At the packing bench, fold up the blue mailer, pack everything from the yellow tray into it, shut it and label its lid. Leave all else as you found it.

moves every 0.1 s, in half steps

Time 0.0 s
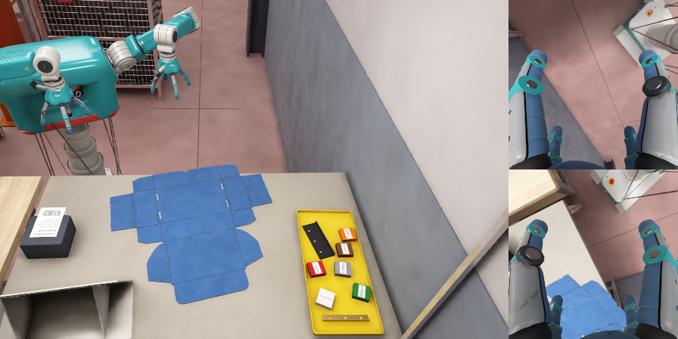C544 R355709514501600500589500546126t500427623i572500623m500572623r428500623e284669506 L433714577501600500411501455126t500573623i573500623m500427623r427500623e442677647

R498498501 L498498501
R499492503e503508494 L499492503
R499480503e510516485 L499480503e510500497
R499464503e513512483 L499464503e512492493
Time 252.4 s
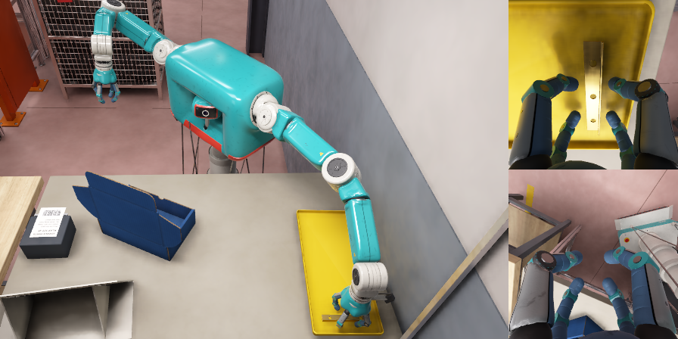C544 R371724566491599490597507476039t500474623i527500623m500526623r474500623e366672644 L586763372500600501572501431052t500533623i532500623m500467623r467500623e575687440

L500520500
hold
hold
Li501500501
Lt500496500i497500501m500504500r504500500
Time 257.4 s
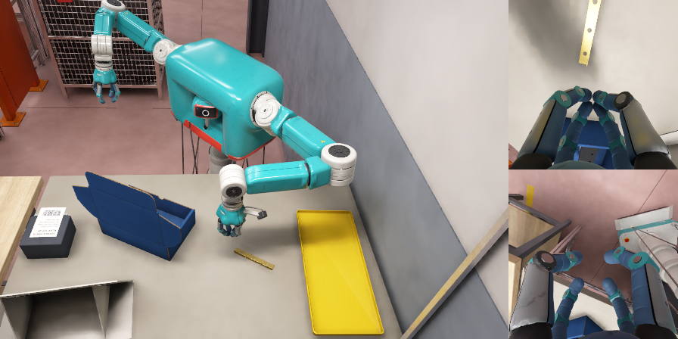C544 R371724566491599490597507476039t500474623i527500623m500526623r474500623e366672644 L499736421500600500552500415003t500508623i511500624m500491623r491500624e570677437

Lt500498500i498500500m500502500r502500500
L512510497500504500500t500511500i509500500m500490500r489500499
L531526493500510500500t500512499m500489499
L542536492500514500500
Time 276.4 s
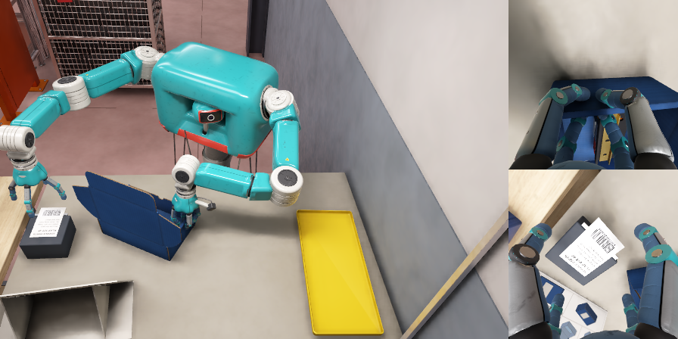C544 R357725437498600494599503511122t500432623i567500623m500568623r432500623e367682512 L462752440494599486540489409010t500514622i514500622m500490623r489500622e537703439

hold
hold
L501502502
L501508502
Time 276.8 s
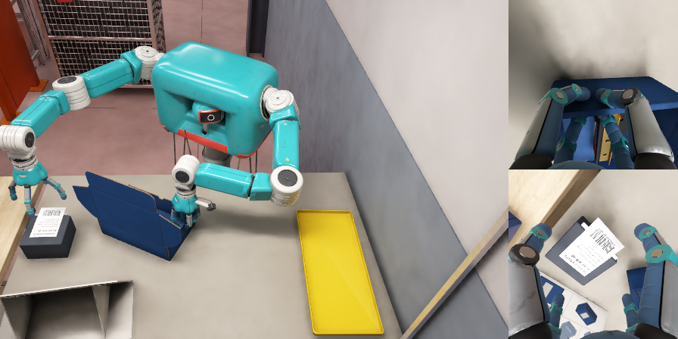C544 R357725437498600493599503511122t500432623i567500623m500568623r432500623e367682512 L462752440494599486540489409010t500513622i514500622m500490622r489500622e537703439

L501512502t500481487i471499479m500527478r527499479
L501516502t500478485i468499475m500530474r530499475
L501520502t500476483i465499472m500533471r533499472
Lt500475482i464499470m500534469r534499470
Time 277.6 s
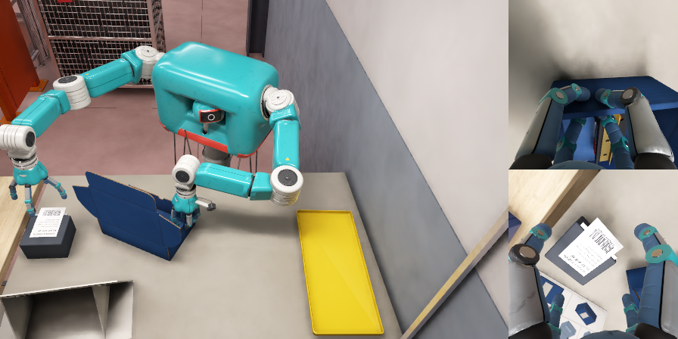C544 R357725438498600493599503511123t500432623i567500623m500568623r432500623e367683512 L462753440493599485540489409010t500513622i514500622m500490622r489500622e537703440

R532500491t500496500i504500500m500504500
R538500489t500496500i505500500m500504500r496500500
R536500497502502499500
R529502525508508498500i501500500
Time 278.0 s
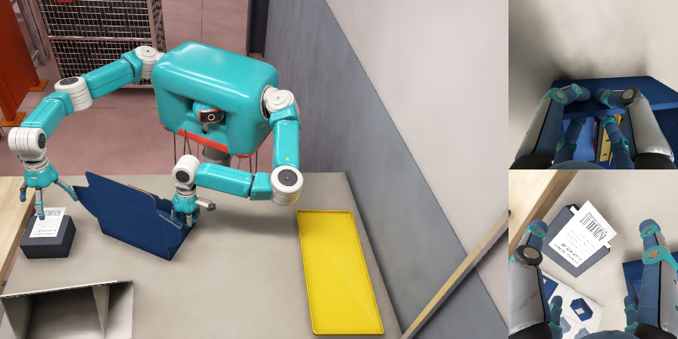C544 R365725437498600495599502510126t500428623i573500623m500573623r427500623e368683511 L462753440493599485540489409010t500513622i514500622m500490622r489500622e537703440

R522504550511514496500e459504529
R526504559510522497500e452508537
R535502559504526500500
R547500551502530499500m500502499
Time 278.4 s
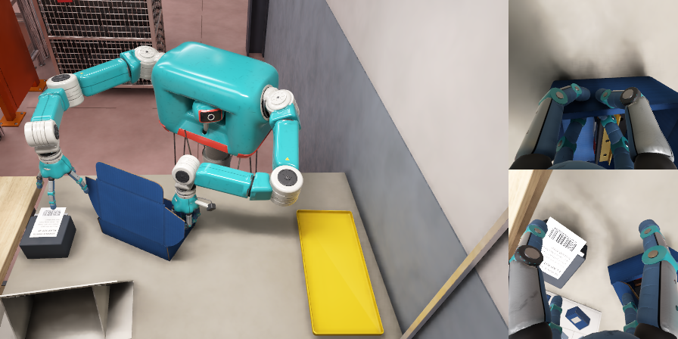C544 R372726450499600499600501492126t500427623i573500623m500568625r427500623e358685519 L462753440493599485540489409010t500513622i514500622m500490622r489500622e537703440

R556500544501532497500m500505498
R563496523500534500500m500508497 L501524502
R566496505502534499500m500509497
R560494480502524499500m500510496
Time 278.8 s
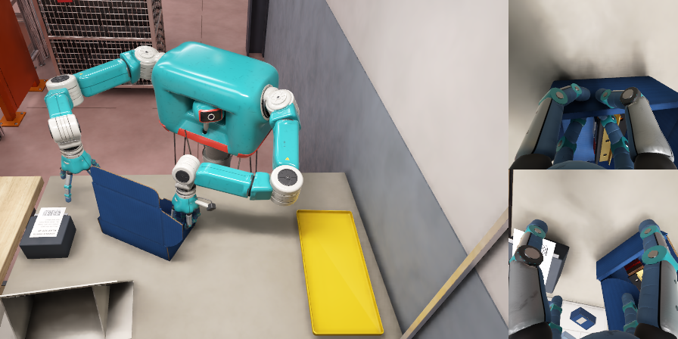C544 R385726454500600500595500467126t500428623i573500623m500569625r427500623e357687520 L462753440493599485540489409010t500513622i514500622m500490622r489500622e537703440

R546494464500514500500m500510496
R527496470
R507498491m500509496
R487500517
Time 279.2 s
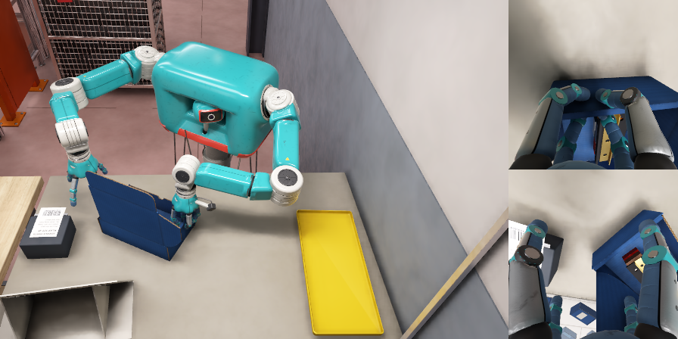C544 R390725451499600500593501464126t500428623i573500623m500574623r427500623e362687515 L462753440493599485540489409010t500513622i514500622m500490622r489500622e537703440

R472500535e462500534
R464500545e453486546
R460500547502498499500m500503499e453484551
R450498546502492499500m500501500e456488552
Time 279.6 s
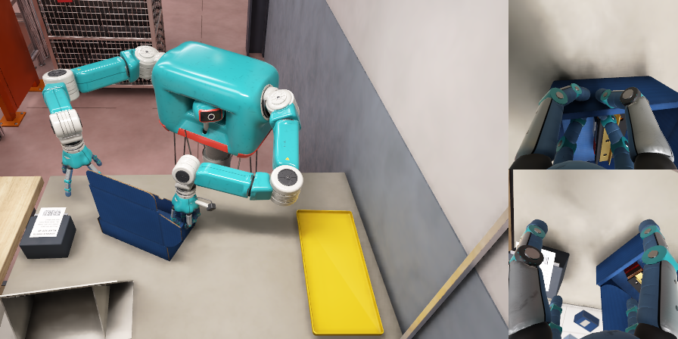C544 R382726461500600500594500465126t500427623i573500623m500579621r427500623e353685524 L462753440493599485540489409010t500513622i514500622m500490622r489500622e537703440

R442498539502484499500m500498501e461500551
R442496527500482500500m500495502
R455496518500484500500m500495502
R476498510
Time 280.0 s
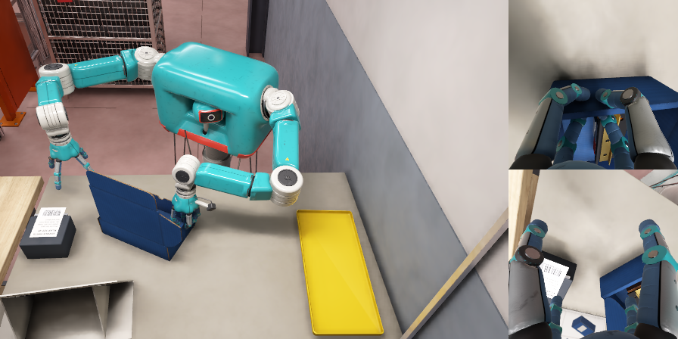C544 R371725466500600499597500476126t500427623i573500623m500574623r427500623e346685533 L462753440493599485540489409010t500513622i514500622m500490622r489500622e537703439

Rm500498501
hold
hold
hold
hold
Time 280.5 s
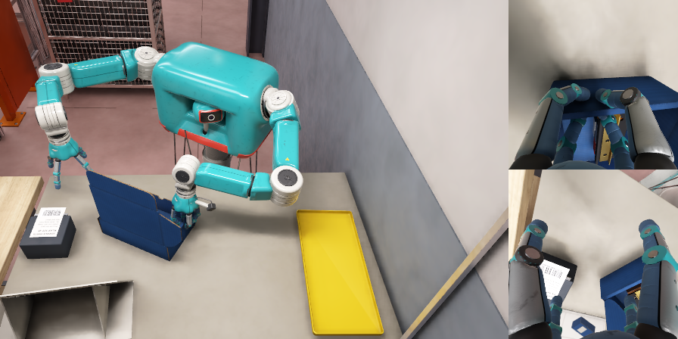C544 R370725467500600500597500476126t500428623i573500623m500573623r427500623e346685534 L462753440493599485540489409010t500513622i514500622m500490622r489500622e537703439

R499500494
hold
R498500497
hold
hold
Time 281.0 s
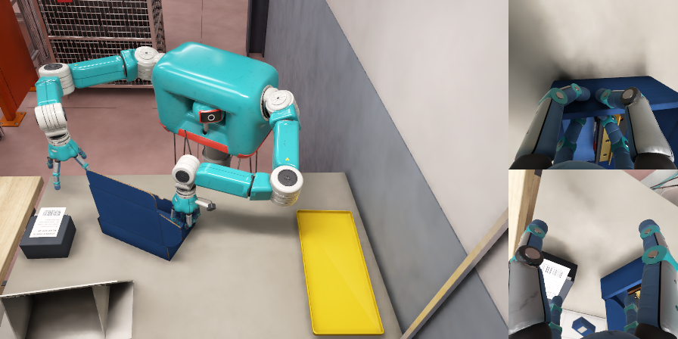C544 R370725466500600500597500476126t500428623i573500623m500573623r427500623e346685533 L462753440493599485540489409010t500513622i514500622m500490622r489500622e537703439

R507502500500494500500t500502500i498500500m500498500r502500500 L501510502t500477484i466500474m500532472r532500473
R515504505500490500500t500504501i494500502m500493502r506500502 L501496502501498497500t500489494i483500491m500517490r517500490
R518502508498488501500t500515504i477500505m500477505r523500505 L502486503t500501500i500500501m500499500r499500500
R519500509497488502500t500504499i497500499m500497499r504500499 L502476503498498497500i501500500
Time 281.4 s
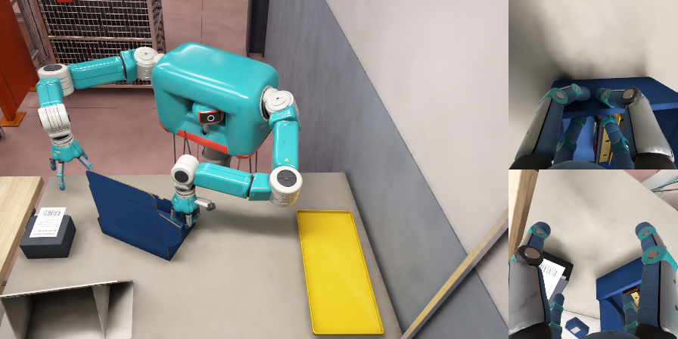C544 R373726467499600499598500483118t500433625i565500626m500565625r435500625e346685534 L462752440495599486540489409012t500514622i515500623m500489623r489500622e537702439

R521500511498490501500t500501499i501500498m500501498r499500498 L502468503t500501500i502500500m500499500r498500500
R519502509498490501500t500497498i506500497m500506497r495500497 L502468503500500496500t500499499i499500499m500501499r501500499
R519502509498488501500t500501499i500500498m500500498r500500498 L504468502499500494500t500502499i502500499m500499499r499500499
R519502509498488501500t500504499m500498499r503500499 L504466502499500494500t500504499i503500499m500494499r495500499
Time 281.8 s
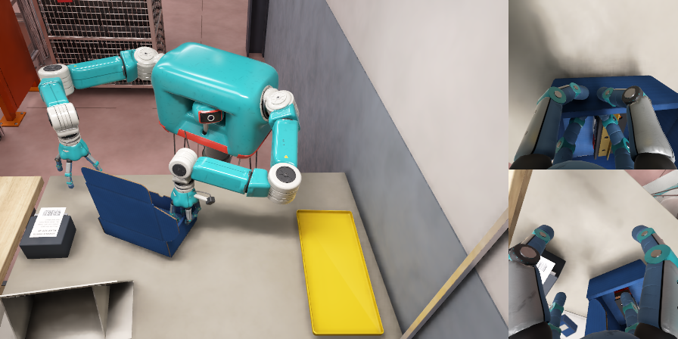C544 R377727468498600498600501491115t500435624i564500624m500564624r437500624e346686534 L463746440498599485540487409016t500516622i517500623m500487623r486500622e535699439

R519502509498488501500t500505499i497500499m500497499r504500499 L508466502500498496500t500514500i513500500m500483499r484500500
R521502508498488501500t500505500i496500500m500496500r505500500 L515472498501498497500t500507501i508500500m500490500r490500501
R521502508498490501500i495500500m500495500 L518480494502498499500t500511501i512500501m500487501r487500501
R519502509498490501500t500502500i495500500m500495500r505500500 L519486493503498501500t500504501i505500501m500494501r494500501
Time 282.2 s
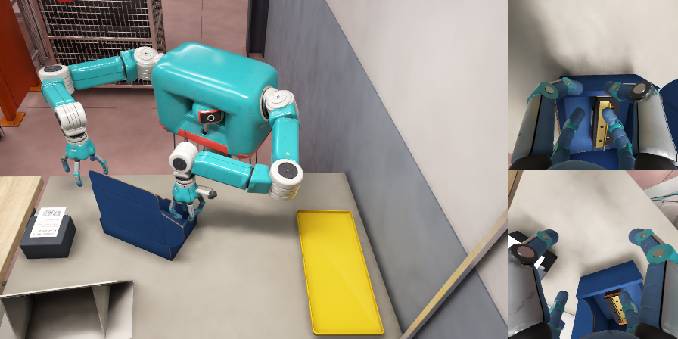C544 R381728470498600496600502500105t500441623i559500623m500559623r442500623e346686534 L465740439501599485541486410039t500527623i527500623m500475622r474500623e536695438

R518502510498488501500t500502500i495500500m500495500 L523488491503496501500t500507501i507500501m500492501r492500501
R519502509498488501500t500502500i495500500m500495500r505500500 L530486487504496502500i504500500r495500500
R519502509498488501500t500503500i495500500m500495500r504500500 L531486486504496502500t500506500i506500500m500493500r494500500
R519502509498490501500t500503500i495500500m500495500r505500500 L531486486504494502500t500503500i503500500m500496500
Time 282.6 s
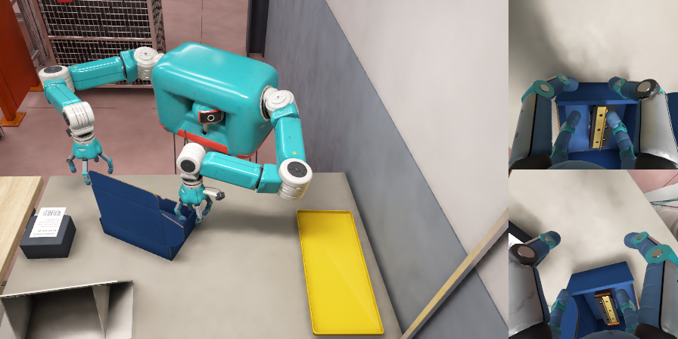C544 R385729472497600495600503509097t500444623i554500623m500554623r447500623e346687534 L471738436500599488544489411053t500534623i533500623m500467623r467500623e542694438

R517502509498490501500t500504500i496500500m500496500 L531486486504494502500t500505500i505500500m500494500r494500500
R516502507498490501500t500504500i495500500m500495500r505500500 L531486486504496502500m500496500r496500500
R516502504498492501500t500504500i496500500m500496500 L530486487503496501500t500506500i506500500m500494500r494500500
R515502502498492501500t500504500i495500500m500495500r505500500 L529486485503496501500t500503500i504500500m500497500r497500500
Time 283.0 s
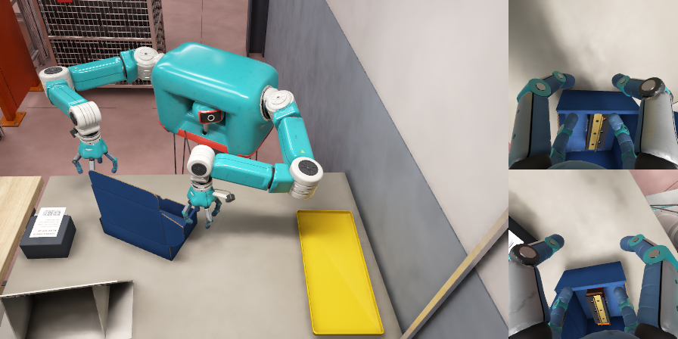C544 R389730473497600493599504515087t500448623i549500623m500548623r452500623e346688533 L478735433499600490547492412064t500539623i538500623m500461623r462500623e549693439

R515502502498492501500t500504500i496500500m500496500r504500500 L526486485504496502500t500505500i506500500m500494500r494500500
R519504500498490501500t500507500i495500500m500495500r505500500 L522488482504494502500m500496500r496500500
R523506496497490502500t500503500i496500500m500496500r504500500 L520488479503494501500t500505500i506500500m500494500r494500500
R524508493497490502500t500505500i495500500m500495500r505500500 L518488475503494501500i504500500m500496500r496500500
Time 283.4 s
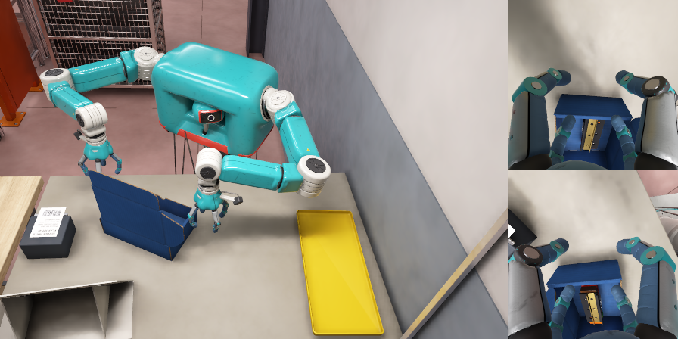C544 R393732472496600491597506522076t500455623i544500623m500543623r457500623e347689531 L482733429498600493551495414074t500544623i544500623m500456623r456500623e554692440

R524510490497490502500t500505500i495500500m500496500r504500500 L515488470504494500500t500506500i506500500m500494500r494500500
R527510486497490502500i495500500m500495500r505500500 L513490467504494500500t500504500i504500500m500496500r496500500
R523510484498490504500t500505500i495500500m500495500r504500500 L507490461503492501500t500505500i506500500m500495500r494500500
R521510485499490503500t500505500i495500500m500495500r505500500 L505490457502492499500t500504500m500496500
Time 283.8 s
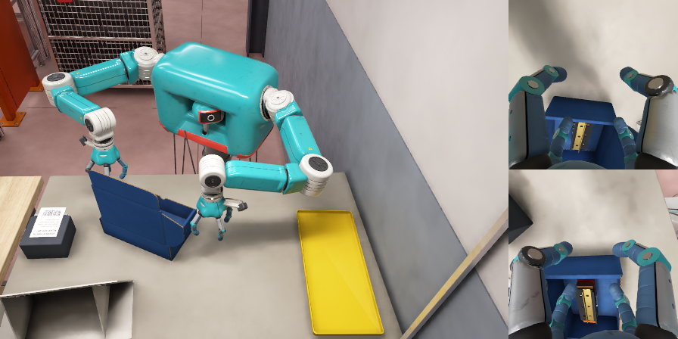C544 R398734469495599489595508530066t500460623i538500623m500538623r461500623e351690527 L485731421498600496555497417085t500549623i549500623m500451623r451500623e555690440

R522508487498492501500t500505500i496500500m500495500r505500500 L501492458503494498500t500505500i506500500m500494500r494500500
R521508488497492502500t500505500i495500500m500495500r505500500 L500492456503494498500i503500500m500496500r497500500
R520510486497492502500t500505500i495500500m500495500r505500500 L499492459502492499500t500505500i505500500m500495500r495500500
R520510486497494502500t500505500i495500500m500495500r505500500 L498492462503494501500t500503500i503500500r497500500
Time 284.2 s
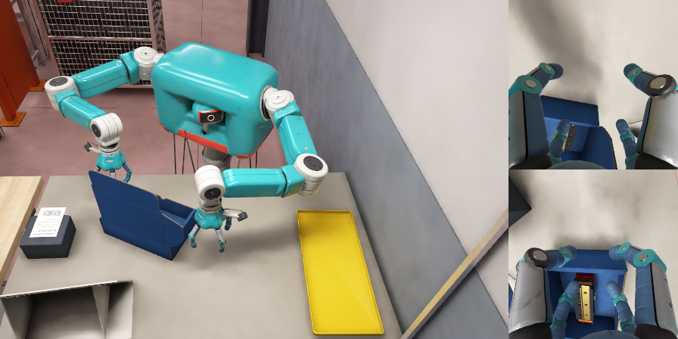C544 R402737466494599487593510536054t500466623i533500623m500533623r467500623e354692523 L485730411500600498560499420096t500555623i554500623m500445623r446500623e551689439

R517512490498494501500t500505500 L496492463503494501500t500505500i506500500m500495500r494500500
R514516492498494501500t500507498i489500497m500489497r510500497 L495492461500494500500t500503500i503500500m500497500r497500500
R507534491t500503500i497500500m500497500r503500500 L492490456500496500500t500505500i506500500m500494500r494500500
R502550492t500505499i492500498m500493498r507500498 L489490453500496500500t500503500i503500500m500497500r497500500
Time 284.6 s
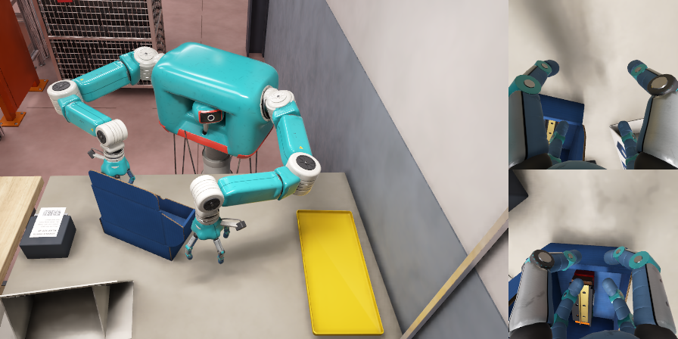C544 R405742463494599486591511539039t500473622i525500622m500525622r474500622e356694521 L484729402500600500563500422105t500560624i559500624m500441624r441500624e545688438

R499556494t500513496i482500493m500482493r518500493 L487490454500496500500t500506500i506500500m500494500r494500500
R496556498t500503501i497500501m500505503r502500501 L486490457t500503500i503500500m500497500r497500500
R493546500501500502500t500501502i500500503r499500503 L485492455498498501500t500505500i506500500m500494500r494500500
R491534501t500499502i507500503r497500504 L484494458500496500500
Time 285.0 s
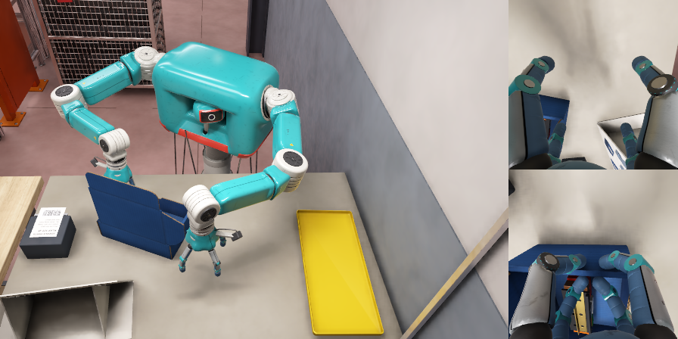C544 R406748462495599484591511539017t500478622i520500622m500508610r480500622e357698521 L481727392500600500564500423117t500565624i565500624m500435624r435500624e535686438

Rt500503500i504500501r502500501 L490496471
Rt500505500i503500500r504500500
Rr504500500
Rt500499500r504500500
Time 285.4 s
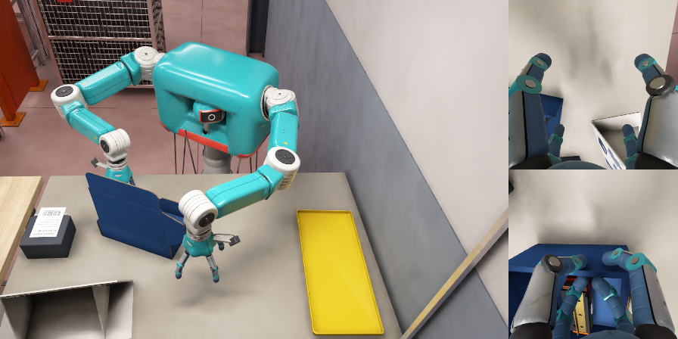C544 R406749462495599484591511539013t500481623i524500623m500508609r482500623e357699521 L481727389500600500565500424122t500568623i568500624m500432624r432500624e531685438

Rr504500500
Rr505500500
hold
Rr505500500
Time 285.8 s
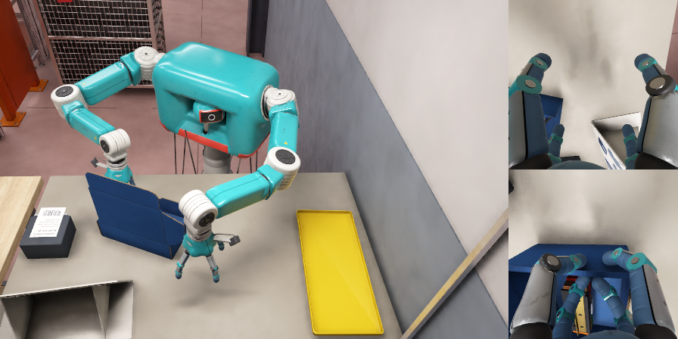C544 R406749462495599484591511539015t500480623i524500623m500508608r487500623e357699521 L481727389500600500565500424122t500568623i568500624m500432624r432500624e531685438

Rr505500500
Rr505500500
hold
Rt500511495i483500493m500506511r516500490
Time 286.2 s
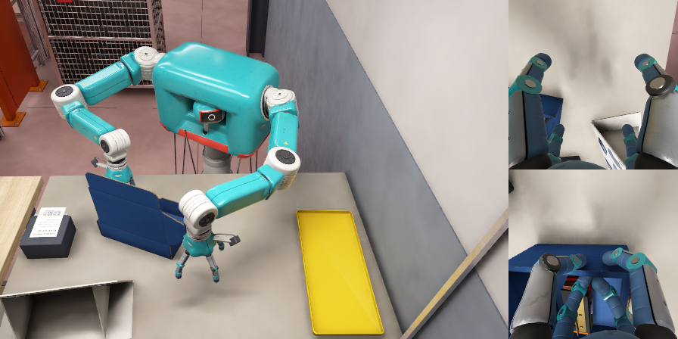C544 R406749462495599484591511539015t500480623i524500623m500508608r490500624e357699521 L481727389500600500565500424122t500568623i568500624m500432624r432500624e531685438

Rt500521488i469500482m500495505r529500476 L495500496
Rt500527482i464500473m500487499r535500465 L492502495
Ri466500474r533500467 L492502495
Ri466500475
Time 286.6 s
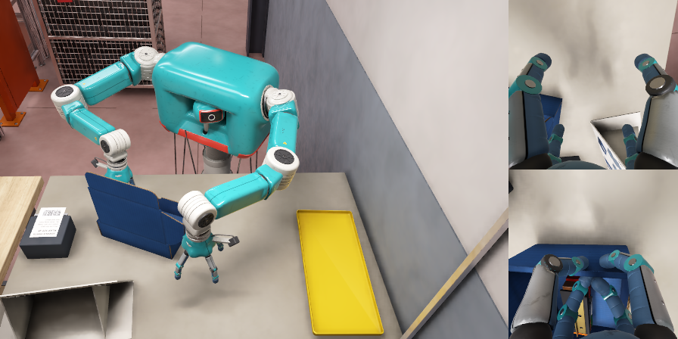C544 R406749462495599484591511540011t500483621i519500621m500507608r493500622e357699521 L480727388500600500565500424122t500568623i568500624m500432624r432500624e530685439

hold
hold
L486502511500496500500t500503500i502500500m500498500r498500500
L477504523500492500500t500505500i504500500m500495500r496500500
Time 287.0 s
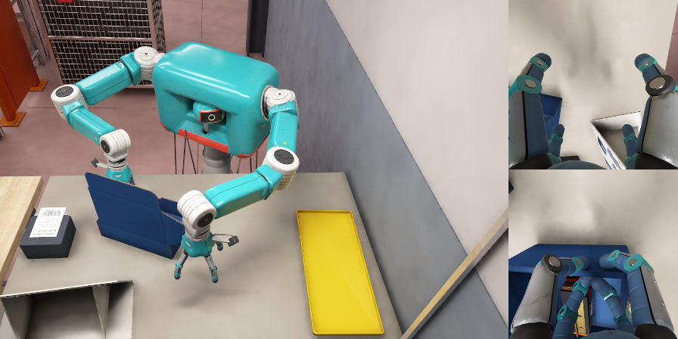C544 R406749462495599485591511540011t500483621i519500621m500507608r493500622e357699521 L479727389500600500566500425123t500568623i569500624m500431624r431500624e530685439

L477504528499492498500
L483502531499490498500
L499502542500488500500
L513502553502484499500
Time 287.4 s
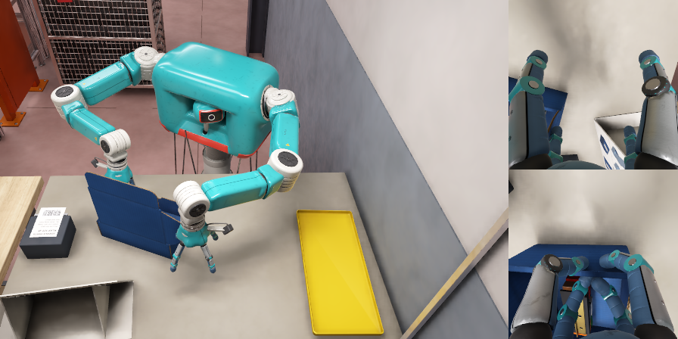C544 R406749462495599484591511540011t500483621i519500621m500507608r493500622e357699521 L476728397500600499572499430126t500573623i572500624m500427623r428500623e535687438

L516502563502478499500
L507502568502474499500e545500501
Re498506504 L496504568502470499500m500497498e532490502
L480504565502468499500e513494502
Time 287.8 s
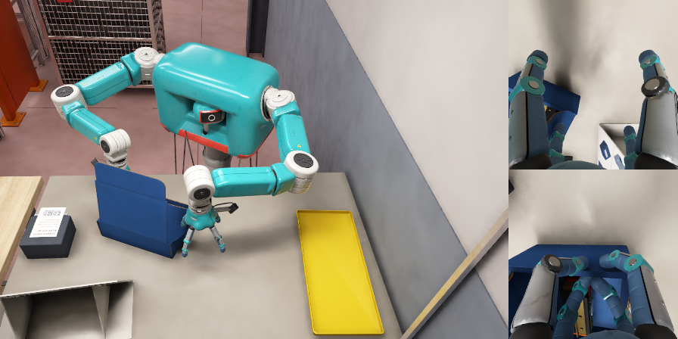C544 R406749462494599485591511540011t500483621i519500621m500507608r493500622e357698521 L479728412500600499584499446126t500573623i572500624m500433626r428500623e544687438

L465500558502466499500m500492496
L450498546502466499500m500490496
L439494522500476500500m500489496
L438494502500486500500m500490496
